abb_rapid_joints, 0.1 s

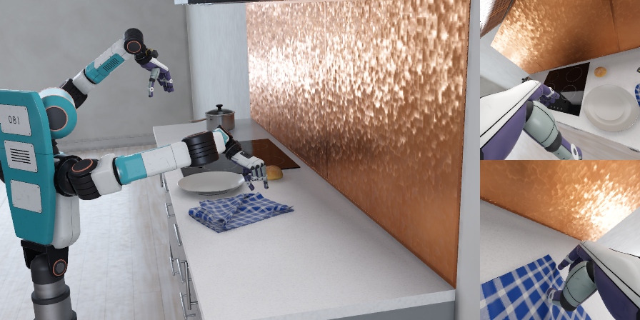R joints 117 54 -116 89 59 -103 114, 575 -462 994, 2 -20 -98, 8 -98 20, 21, tips 15 19 122, 15 75 123, 6 36 87, -8 31 78, -18 32 70. L joints 128 4 -69 61 75 -105 54, 560 -54 1314, 0 0 -100, -100 0 0, 93, tips 15 10 122, 21 -103 119, 4 -105 123, -13 -106 119, -28 -102 98. Torso joints 335. Camera -1073 -1524 1615, 79 55 -26, 56 -83 -5
T_ROB_R: MoveAbsJ [117.1,54.2,-116.3,89.0,58.8,-103.4,114.3], vmax, fine, tool0;
T_ROB_R: g_MoveTo 21.3;
T_ROB_R: Set_thumb [14.5,19.2,121.8];
T_ROB_R: Set_index [15.0,75.1,123.3];
T_ROB_R: Set_middle [6.4,36.0,87.0];
T_ROB_R: Set_ring [-8.4,31.0,78.0];
T_ROB_R: Set_little [-18.4,32.3,70.4];
T_ROB_L: MoveAbsJ [127.5,4.0,-68.8,60.8,74.9,-105.4,53.8], vmax, fine, tool0;
T_ROB_L: g_MoveTo 93.1;
T_ROB_L: Set_thumb [15.0,9.7,122.0];
T_ROB_L: Set_index [21.2,-103.4,119.1];
T_ROB_L: Set_middle [4.0,-104.9,122.9];
T_ROB_L: Set_ring [-12.5,-105.6,119.4];
T_ROB_L: Set_little [-28.4,-101.5,98.4];
Set_torso [335.2];

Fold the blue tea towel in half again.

T_ROB_R: MoveAbsJ [117.3,52.4,-114.6,94.6,63.4,-106.9,120.2], vmax, fine, tool0;
T_ROB_R: g_MoveTo 21.5;
T_ROB_R: Set_thumb [14.7,19.1,122.6];
T_ROB_R: Set_index [15.0,75.4,123.3];
T_ROB_R: Set_middle [5.9,36.1,86.8];
T_ROB_R: Set_ring [-8.5,30.8,77.1];
T_ROB_R: Set_little [-18.3,32.9,70.3];
T_ROB_L: MoveAbsJ [127.5,4.1,-68.8,60.9,74.9,-105.4,53.8], vmax, fine, tool0;
